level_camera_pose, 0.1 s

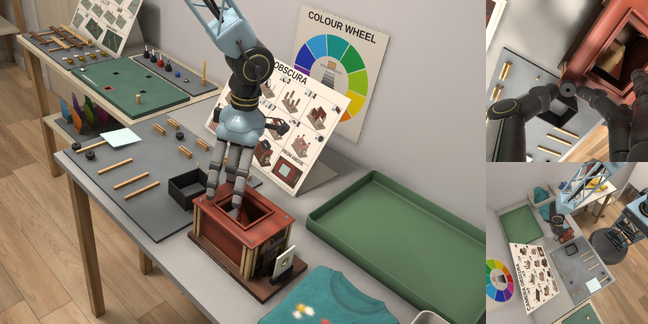R 46 620 811, 0 100 0, -29 0 -96, 24, tips 0 -24 175, 30 99 175, 0 24 178, -30 95 176. Camera 768, 6 59 81, 100 -10 0
R512655453500600500471500404024t500500500i500500500m500500500r500500500

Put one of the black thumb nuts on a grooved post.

R512655452500600500514500401030t500496500m500503500
